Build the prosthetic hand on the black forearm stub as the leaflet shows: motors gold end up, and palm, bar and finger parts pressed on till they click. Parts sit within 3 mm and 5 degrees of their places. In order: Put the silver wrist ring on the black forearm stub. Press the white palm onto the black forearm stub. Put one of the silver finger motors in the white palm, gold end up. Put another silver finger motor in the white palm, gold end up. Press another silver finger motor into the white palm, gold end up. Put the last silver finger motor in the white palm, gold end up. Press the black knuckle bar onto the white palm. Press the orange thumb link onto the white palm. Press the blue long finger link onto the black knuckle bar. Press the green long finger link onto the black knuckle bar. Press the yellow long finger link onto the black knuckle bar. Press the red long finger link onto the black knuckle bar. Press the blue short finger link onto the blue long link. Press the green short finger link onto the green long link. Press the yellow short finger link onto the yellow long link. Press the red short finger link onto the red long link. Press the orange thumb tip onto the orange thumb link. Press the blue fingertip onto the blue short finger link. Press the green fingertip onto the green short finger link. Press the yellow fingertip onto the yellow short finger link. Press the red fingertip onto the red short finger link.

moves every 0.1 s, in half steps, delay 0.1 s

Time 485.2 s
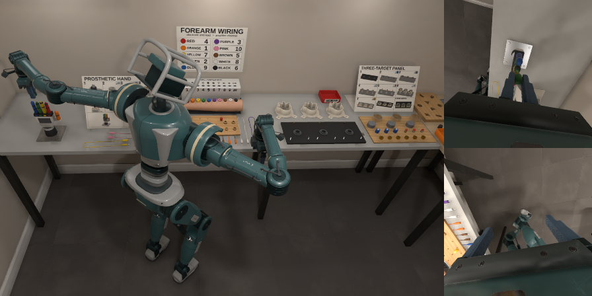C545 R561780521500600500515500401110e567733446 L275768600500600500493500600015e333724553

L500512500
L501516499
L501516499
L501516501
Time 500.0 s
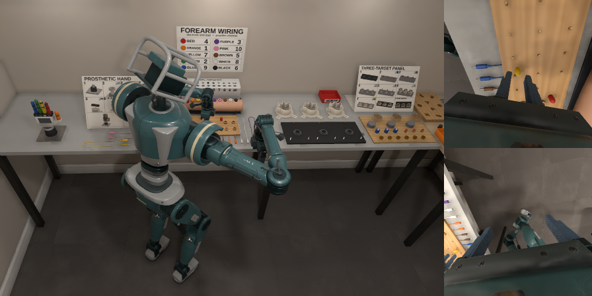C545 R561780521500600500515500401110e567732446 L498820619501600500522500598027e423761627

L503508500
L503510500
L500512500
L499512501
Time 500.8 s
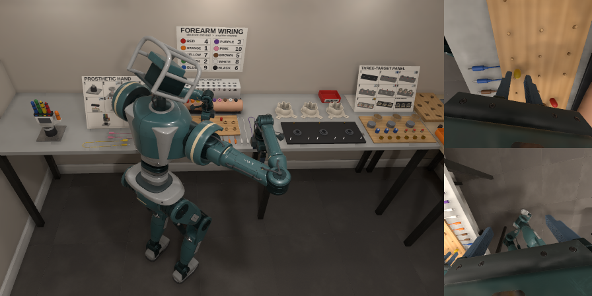C545 R561780521500600500515500401110e567732446 L498824619501600500522500598027e424762626

L501512501
L501510501
L500510500
L500512500
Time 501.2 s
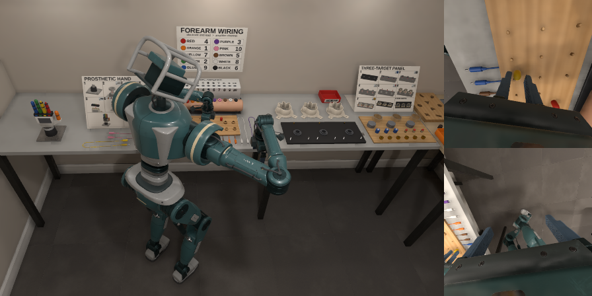C545 R561780521500600500515500401110e567732446 L499826619501600500522500598027e424763626

L500510500
L501508499
L501506499
hold
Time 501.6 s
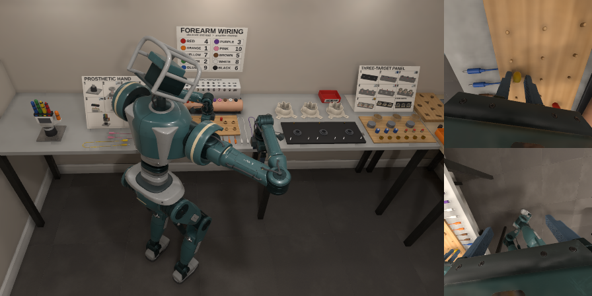C545 R561780521500600500515500401110e567732446 L499828619501600500522500598027e424764625

L500502500
hold
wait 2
L500500500500500500473
hold
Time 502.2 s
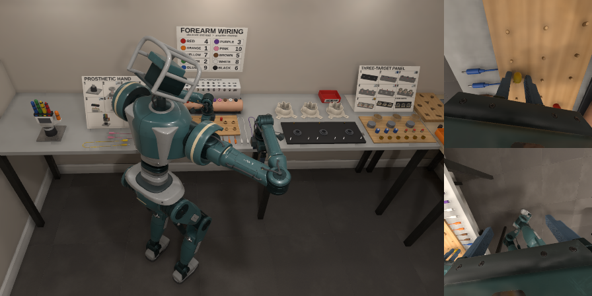C545 R561780521500600500515500401110e567732446 L499829619501600500522500598027e424764625

hold
hold
hold
hold
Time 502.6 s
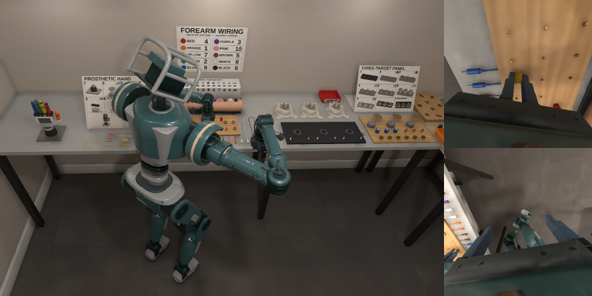C545 R561780521500600500515500401110e567732446 L499829619501600500522500598015e424764625

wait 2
L500494500
L500490500
L500484500
L499482501
L499482501
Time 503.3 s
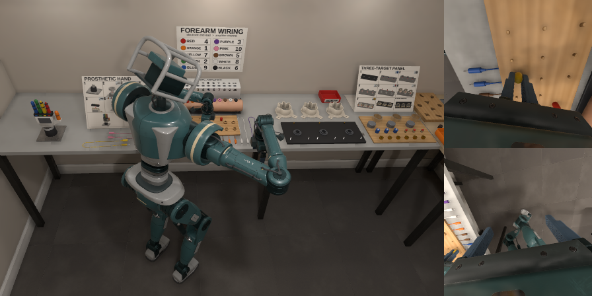C545 R561780521500600500515500401110e567732446 L499827619501600500522500598015e424764626

L500484500
L500486500
L500486500
L500478500
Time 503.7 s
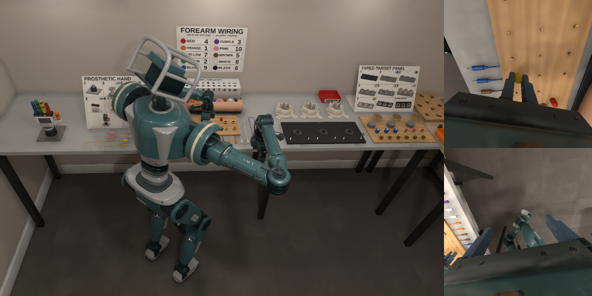C545 R561780521500600500515500401110e567732446 L498823619501600500522500598015e424762626

L500464500
L493448499
L482434498
L462430498499498501500
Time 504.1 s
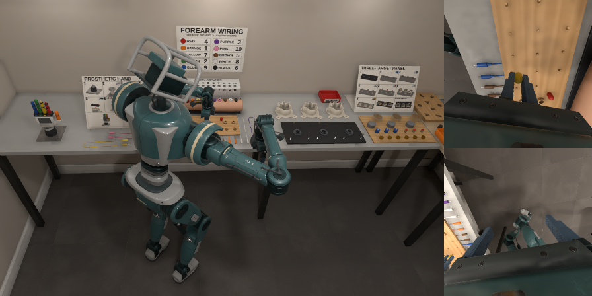C545 R561780521500600500515500401110e567732446 L498816619501600500522500598015e423759628

L442434498499496501500
L425442498499494501500
L417450498500494500500
L414452495500494500500
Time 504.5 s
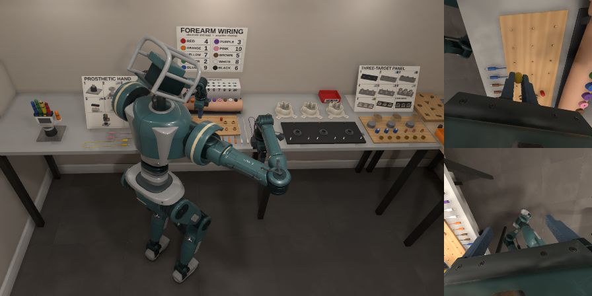C545 R561780521500600501515500401110e567732446 L487802619501600500519500598015e413753631

L414452492499492501500
L414454492499492501500
L414456495499494501500
L412456499500494503500
